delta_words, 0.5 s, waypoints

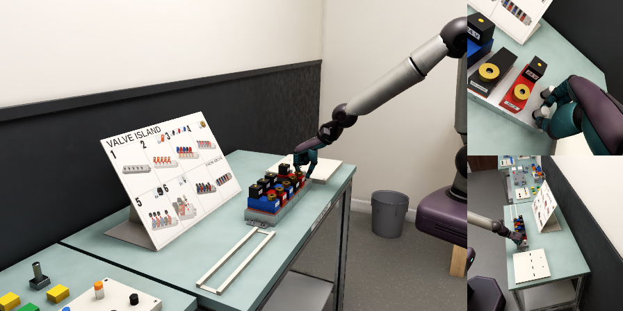R 224 417 1128, -3 100 0, -86 -2 51, 2, tips 15 35 124, 16 59 125, 7 45 63, -10 43 56, -22 41 51. Base. Camera 472, -1 29 96, 100 3 0

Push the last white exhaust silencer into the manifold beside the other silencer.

R left 1 near 2 tipaway 0 open 9t500491500i500508501m500500502r500499501l500500501 B500500500
